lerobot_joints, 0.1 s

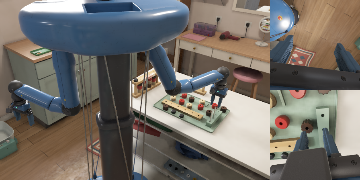R joints 89 20 86 0 -106 -39, 87 -688 900, 0 0 -100, -77 -64 0, 36. L joints 62 -9 118 0 -109 -102, 219 472 882, 0 0 -100, 64 77 0, 94. Torso joints 735. Base. Camera -1007 152 1768, 82 -23 -52, -26 -97 2
{"right_j1.pos": 89.2, "right_j2.pos": 19.8, "right_j3.pos": 86.5, "right_j4.pos": 0.2, "right_j5.pos": -106.4, "right_j6.pos": -38.7, "right_grip.pos": 38, "left_j1.pos": 61.6, "left_j2.pos": -9.0, "left_j3.pos": 118.4, "left_j4.pos": 0.2, "left_j5.pos": -109.4, "left_j6.pos": -101.6, "left_grip.pos": 100, "t1.pos": 734.9, "forward.pos": 0.0, "left.pos": 0.0, "turn_left.pos": 0.0}

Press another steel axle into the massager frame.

{"right_j1.pos": 91.2, "right_j2.pos": 20.1, "right_j3.pos": 86.1, "right_j4.pos": 0.0, "right_j5.pos": -106.3, "right_j6.pos": -40.7, "right_grip.pos": 38, "left_j1.pos": 61.5, "left_j2.pos": -9.0, "left_j3.pos": 118.3, "left_j4.pos": 0.1, "left_j5.pos": -109.4, "left_j6.pos": -101.6, "left_grip.pos": 100, "t1.pos": 734.9, "forward.pos": 0.0, "left.pos": 0.1, "turn_left.pos": 0.0}
